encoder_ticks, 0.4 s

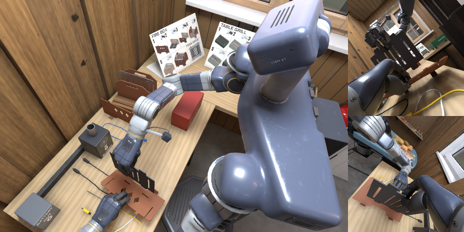R joints 7 58 -68 100 54 -74 8, 383 135 1074, 1 6 -100, 32 95 6, 0, tips 15 38 124, 23 51 125, 6 52 124, -10 43 56, -22 41 51. L joints 51 45 -71 38 119 -113 -121, 389 211 919, -22 -70 -68, 21 64 -74, 0, tips 14 -40 124, 23 -53 125, 6 -54 125, -10 -43 56, -22 -41 51. Torso joints 690. Base. Camera 210 400 1793, 9 -60 -80, -97 -25 8
2128,2702,1277,3188,2659,1206,2141,0,15,38,124,23,51,125,6,52,124,-10,43,56,-22,41,51,2629,2558,1236,2475,3398,757,670,0,14,-40,124,23,-53,125,6,-54,125,-10,-43,56,-22,-41,51,690,0,0,2048

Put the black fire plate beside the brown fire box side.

2080,2689,1264,3170,2612,1229,2184,0,17,57,116,21,41,121,6,44,120,-10,43,56,-21,40,52,2630,2558,1236,2476,3397,758,670,0,16,-63,114,21,-45,122,5,-47,122,-10,-44,55,-21,-41,51,691,0,0,2048
